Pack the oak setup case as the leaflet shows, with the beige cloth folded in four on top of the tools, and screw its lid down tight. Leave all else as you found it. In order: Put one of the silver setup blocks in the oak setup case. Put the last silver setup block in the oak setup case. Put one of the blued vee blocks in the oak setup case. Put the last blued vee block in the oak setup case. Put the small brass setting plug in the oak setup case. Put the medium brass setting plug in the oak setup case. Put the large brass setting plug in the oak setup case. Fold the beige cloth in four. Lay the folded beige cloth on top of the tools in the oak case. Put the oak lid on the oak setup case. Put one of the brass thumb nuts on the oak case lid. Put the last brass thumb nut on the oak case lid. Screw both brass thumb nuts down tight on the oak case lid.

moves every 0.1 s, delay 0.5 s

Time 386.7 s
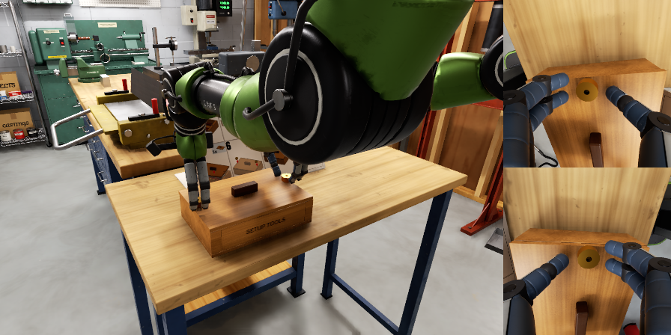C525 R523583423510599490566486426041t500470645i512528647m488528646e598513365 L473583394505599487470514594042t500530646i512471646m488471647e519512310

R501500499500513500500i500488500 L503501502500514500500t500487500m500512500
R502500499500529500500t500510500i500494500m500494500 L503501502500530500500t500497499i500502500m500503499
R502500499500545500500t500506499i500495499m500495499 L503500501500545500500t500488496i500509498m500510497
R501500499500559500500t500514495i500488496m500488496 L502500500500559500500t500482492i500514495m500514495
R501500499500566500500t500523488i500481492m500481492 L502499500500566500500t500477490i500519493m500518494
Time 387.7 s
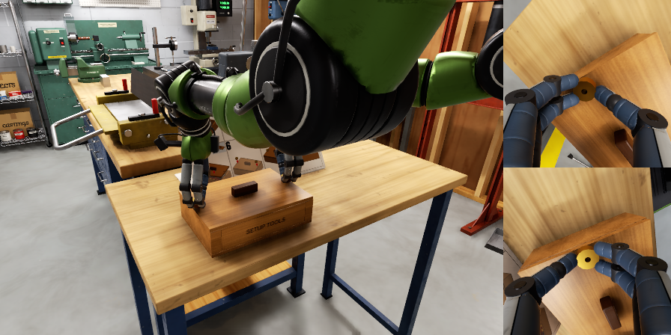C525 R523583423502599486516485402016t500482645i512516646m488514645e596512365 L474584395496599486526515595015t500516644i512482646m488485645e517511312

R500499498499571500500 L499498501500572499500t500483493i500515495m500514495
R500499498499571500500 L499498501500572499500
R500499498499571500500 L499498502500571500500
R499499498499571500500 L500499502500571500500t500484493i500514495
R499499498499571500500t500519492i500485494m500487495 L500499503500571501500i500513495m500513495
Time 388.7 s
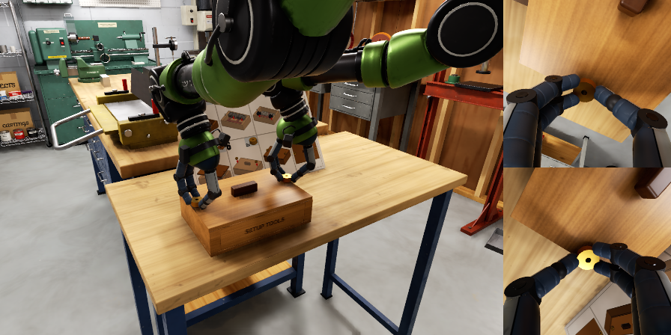C525 R523583422488599508413485548014t500483644i512514646m488514645e582502377 L474584394492599512560515421014t500516644i512484646m488485645e508499330

R499499500499572502500 L504499502500572501500
R500499500500572503500 L504499502500572502500
R501499500500571503500 L504499502501572502500
R501499500500571502500 L504499501501572501500i500509497m500509497
R501499500500571502500 L504499501501572501500
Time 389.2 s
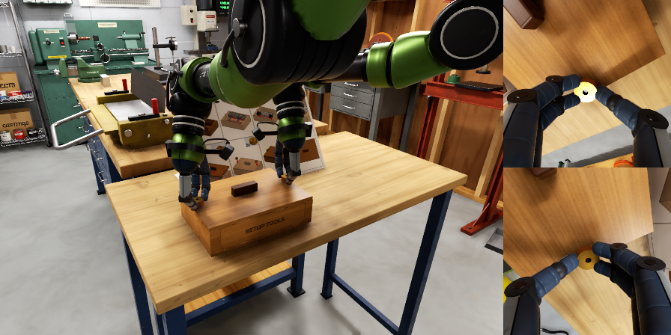C525 R523583422500599515489485598014t500483644i512514646m488514645e585503378 L474584394505599514470515406014t500517644i512485646m488486645e512500329

R501499500500571501500t500518493i500486494 L504499501501572501500
R501499500501570501500 L503500501501571501500
R501499499501563501500t500517493 L503500500502563501500
R501499499501552502500 L502500500502552501500t500485495i500508497m500507497
R501499498501534502500m500487495 L502500499502534501500
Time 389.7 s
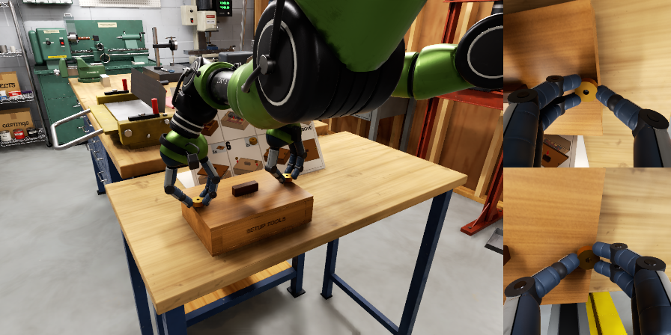C525 R523583423513599508581485556014t500483644i512514646m488514645e594509372 L474584395515599502403515481014t500517644i512485646m488487645e518507321

R501499498 L501500499t500486495
Lt500487495i500508497
hold
Lt500488495
R501499498500499499500t500512495i500490496m500491496 L501499498500499500500t500491497i500506498m500506498
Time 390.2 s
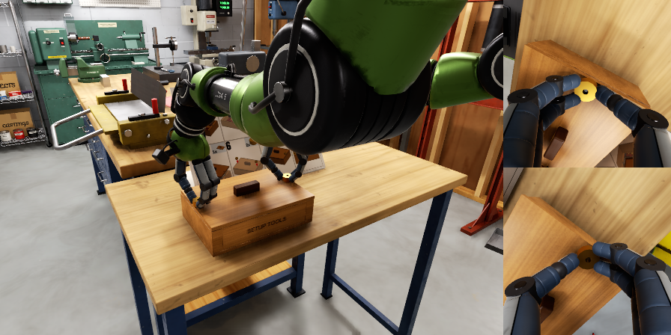C525 R523583423513599496594486468014t500483644i512514646m488514645e599512366 L474584395511599490427515567014t500517644i512484646m488486646e520511313

R501497498500495500500t500504499i500496499m500497499 L501498498500495500500t500497499i500502499m500502499
R501495498500487500500t500499500i500501500m500501500 L501496498500488500500t500501500i500499500m500499500
R501492498500471499500t500498500i500502500m500502500 L501493497500472500500t500502500i500498500m500498500
R501489498500455499500t500497500i500503500m500503500 L501490497500455500500t500503500i500496500m500497500
R501489498500441499500t500497500i500504500m500504500 L500489498500441500500t500503500i500495500m500496500
R501491498500433500500t500489500i500511500m500512500 L500490499500433500500t500510499i500490500m500488500
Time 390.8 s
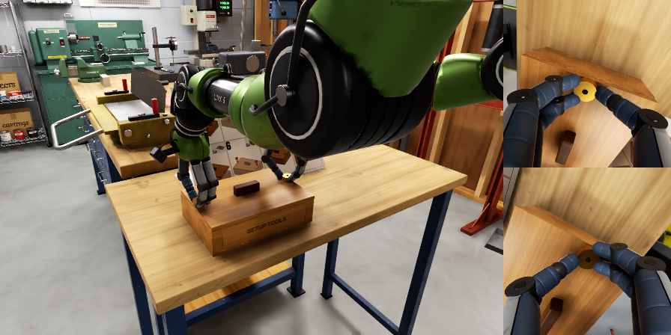C525 R523583423512599495591487460014t500483644i512515646m488514645e600513365 L474584395510599490433514573015t500517645i512484646m488486646e520511312

R500494499499430500500t500491501i500510500m500511501 L500493499500430501500t500511500i500491500m500489501
R500496499499429500500i500508500m500509501 L500496500499429501500t500507500
R500498499499429500500 L501498499499429501500m500495500
R501499499499429500500 L501499499499429500500m500498500
R501499499499429499500 L502499498499429500500
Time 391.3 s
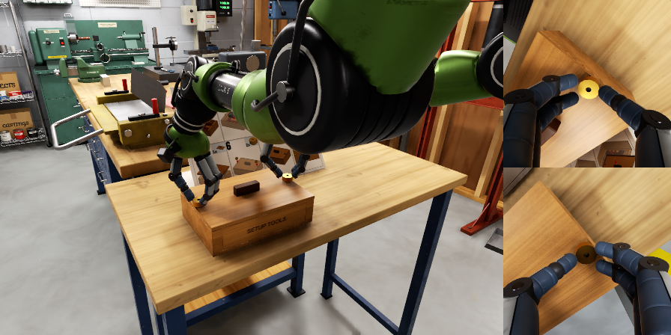C525 R523580423514599503598485515023t500479644i512519646m488518646e598512368 L474581394515599497405515526024t500522645i512479646m488482646e520510315

R502499498499428499500i500501500m500501500 L501499498499428500500
R501499498500428499500 L501498498499428500500
R502499498500429499500 L501498498500429499500
R501499498500429499500 L501498499500429499500
R502499498499429499500 L501499499500429499500
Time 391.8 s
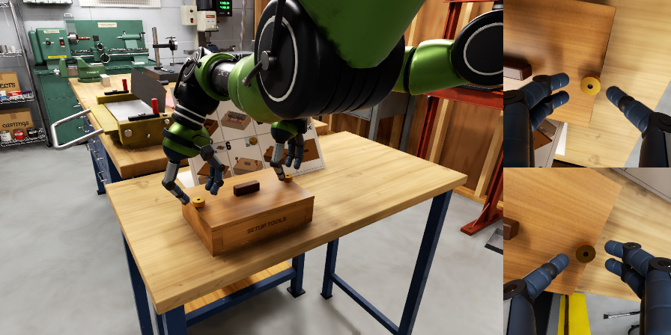C525 R523579423506599514544485588040t500471645i512528646m488528647e592508374 L475580395511599510424515437042t500531645i512471646m488472646e517506323

R501499499500429499500 L500499499500429499500
R501498500500429499500 L501499498500429499500
R502499499500429499500 L501499499500429499500
R502499499501429499500 L501499499500428499500
R502499499501428499500 L501498500500428499500
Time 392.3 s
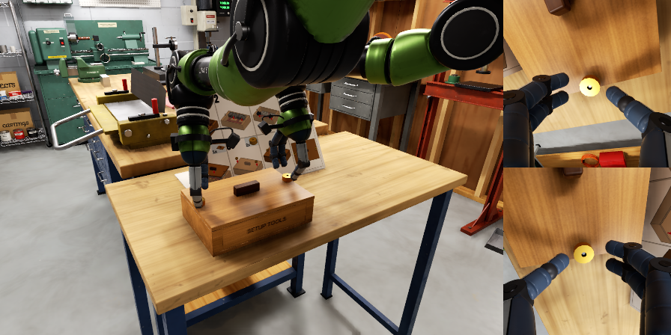C525 R523579423490599511435485574041t500471645i512529646m488529647e584503377 L475580395495599514529515405042t500531645i512471646m488471646e510500329

R502499500501428499500 L501498500500428499500
R501499500501428499500 L502499500501429500500
R500499500501429500500 L502500499501429500500
R500499499501429500500 L501499499501429500500
R501500500501429500500 L500499499501429500500
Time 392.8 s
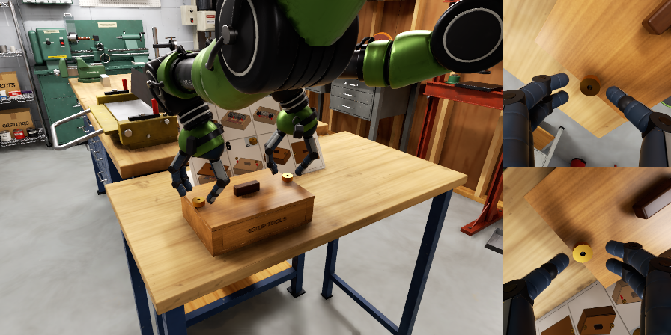C525 R523579423486599497403485479041t500471645i512529646m488529647e585505372 L474580395486599503597515480042t500531645i512471646m488471646e509503324

R501503500501429500500 L501502500501429500500
R501507500500430501500 L501506500501430501500
R501510500500437501500 L501509500501437501500
R500510500501448501500 L501509500501448501500
R500507500501467501500 L501506501501467501500
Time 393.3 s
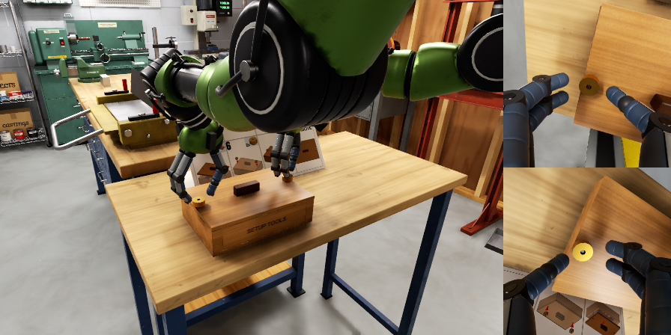C525 R523579423495599487462486408041t500471645i512529646m488529647e591510367 L474580395490599489572515568042t500531645i512471646m488471646e513508316

hold
R501501499500495501500
L501500499500499500500
Rt500499500
hold
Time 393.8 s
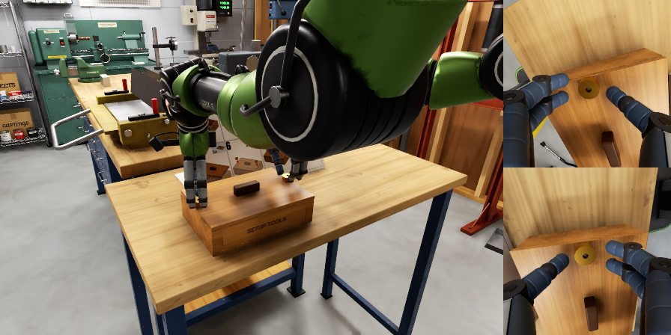C525 R523582423509599489560486421041t500471645i512529646m488529647e598513365 L474583395504599486477514596042t500531645i512471646m488471646e519511311

hold
L500499499t500499501
hold
hold
Rt500499501 L500500498
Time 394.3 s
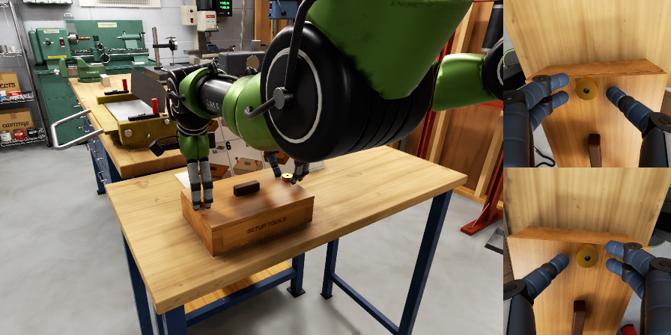C525 R523583423509599490567487427042t500470645i512529646m488529647e599513364 L474583395505599487469514594042t500530645i512471646m488471646e519512311

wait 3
R502501501500504500500t500504500i500496500m500496500 L501501500500505500500t500495500i500504500m500504500
R503502502499511500500t500513500i500489500m500488500 L502502501500512500500t500487499i500511500m500512500
R504501502499524499500i500489500m500488500 L502502501500525500500i500511500
R504501501499538499500t500505500i500496500m500496500 L502502500499537500500t500498500i500501500m500501500
R503500499500549500500t500508497i500494498m500494498 L502501499499548500500t500493498i500506499m500505499
R502501499500555500500t500515493i500489496m500489496 L502501499500555500500t500485494i500512496m500512496
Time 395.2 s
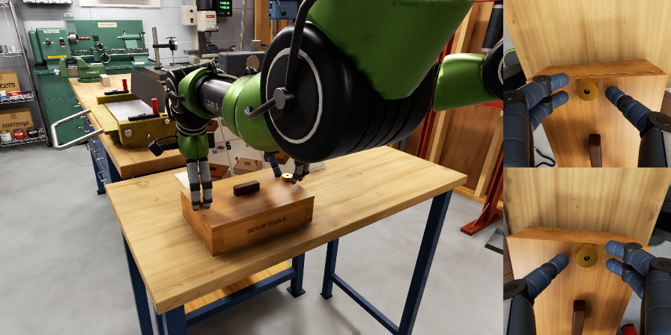C525 R523583423509599490566487426042t500470646i512529646m488529647e599513364 L474583395505599487470514594041t500530646i512471646m488471646e519512311

R501500499501557500500t500523489i500482494m500482493 L503501499500558500500t500475488i500520492m500520492
R502500499500558499500t500525488i500483494m500482493 L502500498500559499500t500476488i500517493m500519492
R502499499501559499500m500481492 L502499498500559499500m500520492
R502498498500559499500 L501498498500558499500i500516494
R501498498500559499500t500522490 L500499498500558499500
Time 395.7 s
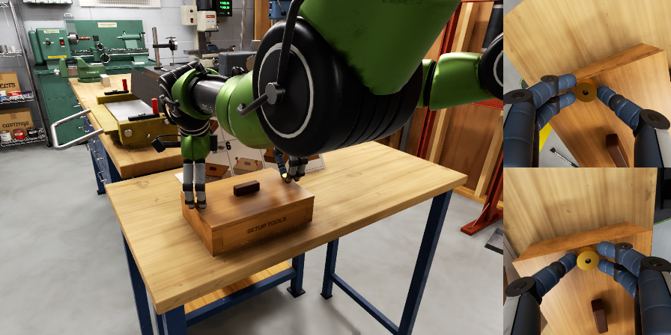C525 R524583424503599486526486404020t500481645i512518646m488518646e596512365 L474584395497599486516515598020t500518645i512481646m488481646e516510313

R501499498500558500500t500521490m500482493 L499499498500558500500
R500499499500558500500 L499498498500559500500
R500499499500558500500i500486494 L499498498500559500500
R499498499500558499500t500520491m500483493 L499498499499559500500
R499498500500558500500 L498499499499558500500
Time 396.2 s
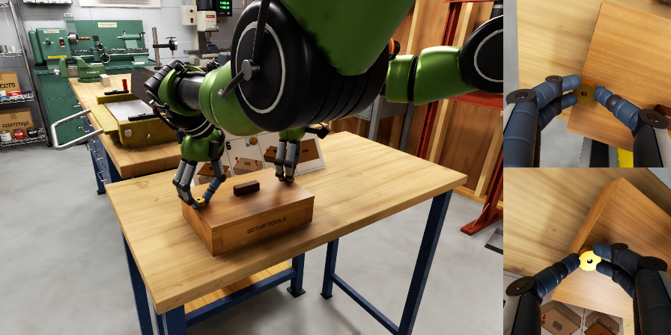C525 R524584423492599488443486419014t500484644i512514645m488516645e589508369 L475584396488599493585514550014t500515643i512485645m488483646e511506319

R499498500499558500500 L498498500499558500500
R500498500499559501500 L498498500499558500500
R499498501499559500500 L499498500500559501500
R499498501500559500500 L499498501500559501500t500479490i500515494m500518493
R500498501500559501500 L499499501500559501500
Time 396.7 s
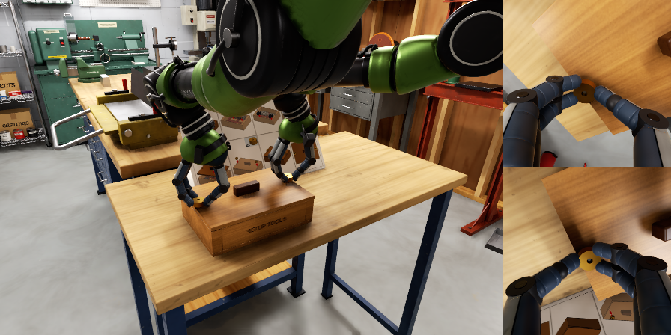C525 R524584423486599499401486491014t500484644i512514645m488516645e583503374 L475584395487599505593514467014t500515643i512485645m488483645e508501327

R500498502500559501500 L499499502500559502500
R500498502500559502500 L499499502500559502500
R501498502500559501500 L499499503500559502500
R501498502500559501500t500519492i500487495 L499499503500559502500
R501498503500559502500 L500499502500559501500
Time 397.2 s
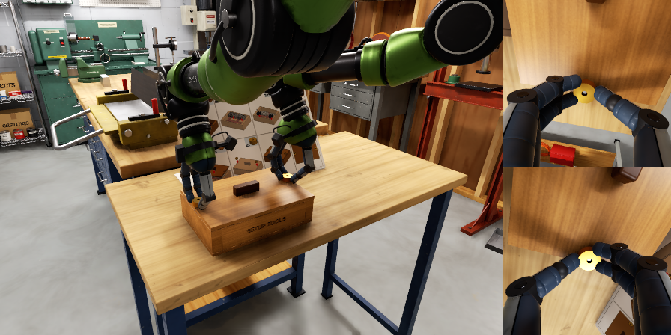C525 R524584422490599509424486564014t500484644i512514645m488516645e582501378 L475584394495599513542514411014t500515643i512485645m488484646e509499330

R502498502500559502500m500484494 L500499502501559501500
R502499502500559502500 L501499501501559501500
R502499502501559501500i500488495m500485494 L502499501501559502500
R502499502501559501500t500519492m500486494 L502499501501559502500
R503499502501559501500 L502499501501559502500
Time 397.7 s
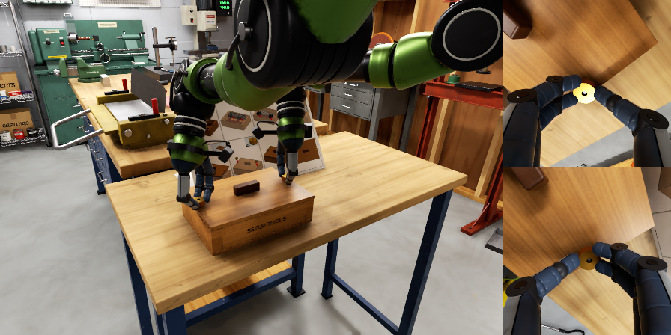C525 R523584423503599514509485599014t500484644i512514645m488516645e588505377 L474584394508599512451514414014t500515643i512485645m488484646e514503327

R503499502501558501500 L502499500501558501500
R503499501501552501500t500518493i500490496 L503499500501552501500
R502499501501544501500 L502499500501543501500
R502499500502528501500 L502499499501528501500
R502499500502514501500 Lt500480491i500514494
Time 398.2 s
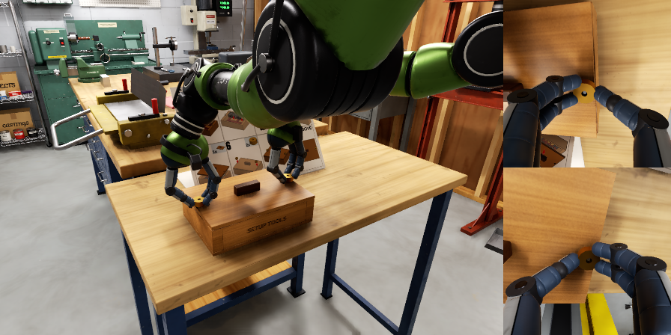C525 R523584423512599509576485563014t500484644i512514645m488515645e594509373 L474584395515599503404515475014t500515643i512485645m488484646e518507320

R502499499500495500500t500517493 L502499499500495500500
hold
hold
hold
hold
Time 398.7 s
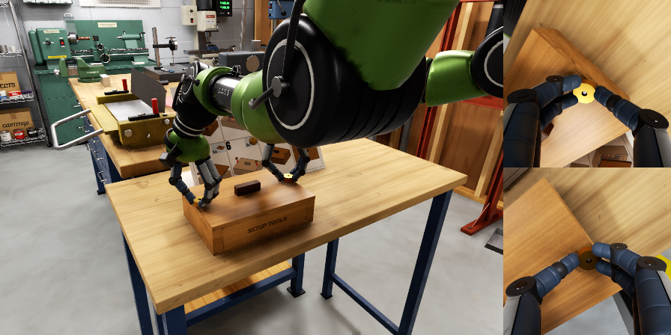C525 R523584424515599499599485498014t500483644i512514645m488516646e598512368 L474584395513599494411514543014t500515643i512485645m488484646e520510314

R502498499501498500500t500512496i500493498m500491497 L503497498500497500500t500487495i500509497m500512496
R502497498502494500500t500503499i500498499m500498499 L503495498501493500500t500497499i500502499m500503499
R503497498502484501500t500499500i500501500m500501500 L503495498501483500500t500501500i500499500m500499500
R503498498501475501500t500498500i500502500m500502500 L503496498501473500500t500502500i500497500m500498500
R502498498501472501500t500497500i500503500m500504500 L502497498500470500500t500502499i500496500m500496500
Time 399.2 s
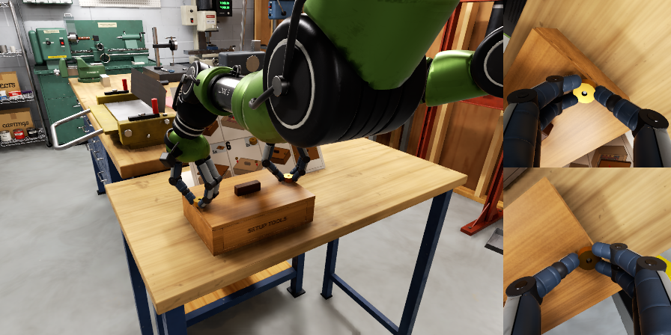C525 R523584424515599499599485503014t500483644i512514645m488516645e598512368 L474584395513599494409514540014t500515643i512485645m488484646e520510315

R501499499500475501500t500496500i500506500m500506500 L501498499500473501500t500504499i500493500m500494500
R500499499500484500500t500490500i500513501m500510501 L501499500500482501500t500509500i500489501m500490500
R500499500500492500500t500489500i500511501m500509501 L501499500t500511501
Rt500493501 Lt500508502i500493501
L500499499500499500500t500503501
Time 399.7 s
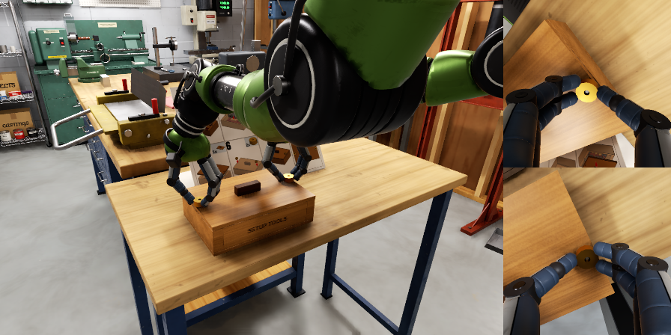C525 R524583423514599504595486526020t500479645i512516645m488518646e598511369 L474583395514599498402515515021t500521644i512483645m488482646e520510316

Rt500498501m500502500
L500499500t500499500
L498499502
L497499503i500499500
L497499502
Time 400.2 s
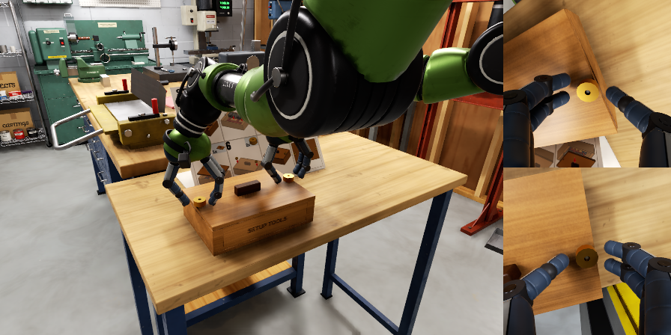C525 R524583423513599506591486540040t500470645i512528646m488528647e597511370 L475583395514599500401514499042t500531645i512472646m488472646e520509317

hold
hold
Rt500497500
hold
hold
hold
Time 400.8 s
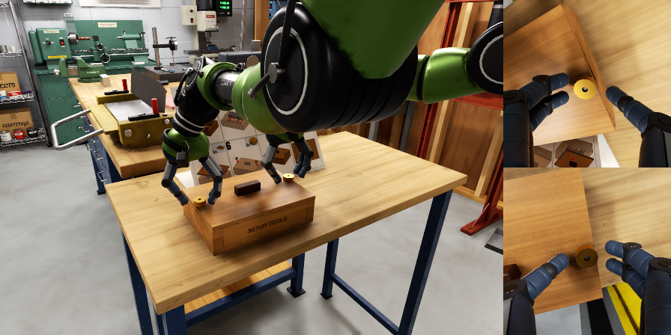C525 R524583423513599506591486540041t500470645i512528646m488529647e597511370 L474583396514599500401514499042t500530645i512471646m488472646e519508319

L501500500
hold
hold
Rt500499501 L501499500
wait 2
R500501500t500507500i500492500m500492500 L501501499t500492500i500508500m500507500
R500502502t500512500i500489500m500488500 L501502498t500489500i500511500m500511500
R500502502t500513500i500489500m500488500 Lt500488500i500512500m500511500
Rt500512500i500489500m500489500 Lt500489500i500511500m500511500
Rt500507498i500495499m500494499 Lt500495498i500504499m500503499
Rt500515493i500489496m500487495 Lt500489495i500510496m500508497
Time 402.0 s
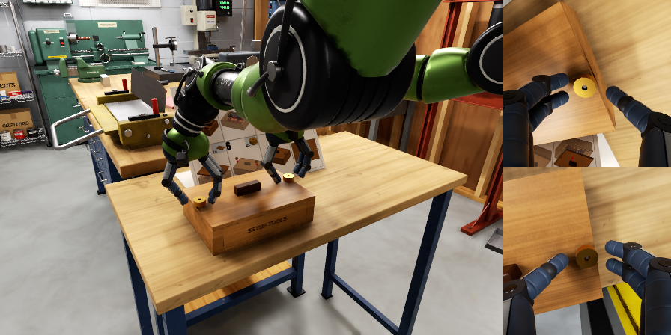C525 R524583423513599506591486540040t500470646i512527646m488528647e597511370 L474583396514599500401514499039t500529645i512472646m488473646e519508319

Rt500524487i500484492m500480491 Lt500481489i500517492m500513493
Rt500524487i500484493m500480491 Lt500482491m500513494
Rt500525487i500484493m500478490 Lt500485494i500516494m500511496
R502499499500502500500t500524488 L501497499500501500500i500517494m500510497
R503499499500508500500m500477490 L503497498500507500500t500485494i500518493
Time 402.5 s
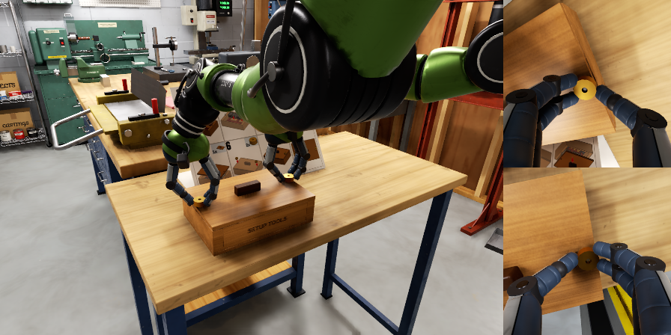C525 R523583424513599506591486540016t500482645i512514646m488517647e596510371 L474584396514599500401514499017t500517644i512481647m488484646e519508319

R504499498500516500500 L504497497500515500500t500482492i500520492m500512496
R504499498500523500500 L504497497500522500500t500479490i500522491m500513495
R504499498500527500500 L503497497500527500500t500478489i500522491m500513495
R503499498501529500500 L503497497500529500500
R503499498501529500500 L502497497500529500500
